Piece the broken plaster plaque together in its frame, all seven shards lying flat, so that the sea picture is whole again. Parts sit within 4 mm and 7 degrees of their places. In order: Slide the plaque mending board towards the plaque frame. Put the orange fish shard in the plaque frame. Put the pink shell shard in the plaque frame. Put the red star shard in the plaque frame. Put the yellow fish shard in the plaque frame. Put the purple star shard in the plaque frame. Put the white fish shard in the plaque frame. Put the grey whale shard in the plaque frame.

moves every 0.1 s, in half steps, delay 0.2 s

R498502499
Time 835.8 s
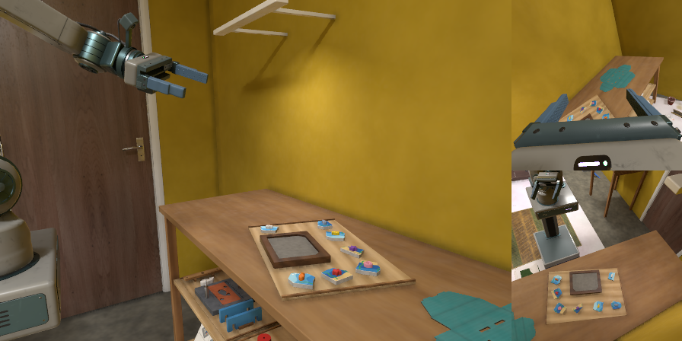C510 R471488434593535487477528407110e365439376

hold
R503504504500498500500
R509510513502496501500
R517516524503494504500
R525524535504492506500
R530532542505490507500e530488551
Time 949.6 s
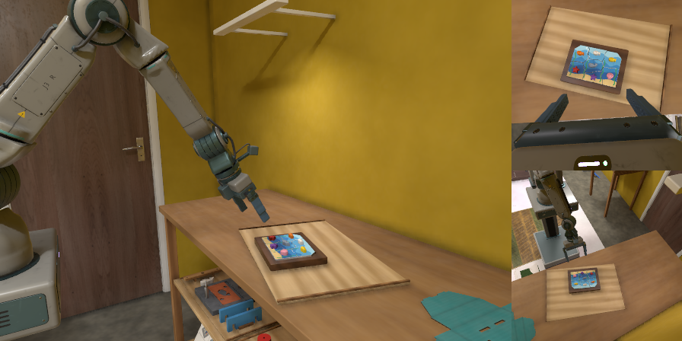C510 R498571478541588525552500415110e428455422

hold
hold
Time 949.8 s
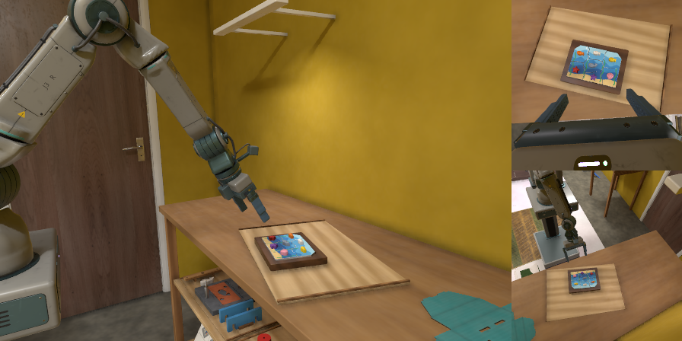C510 R498571478541588525552500415110e428455422

done
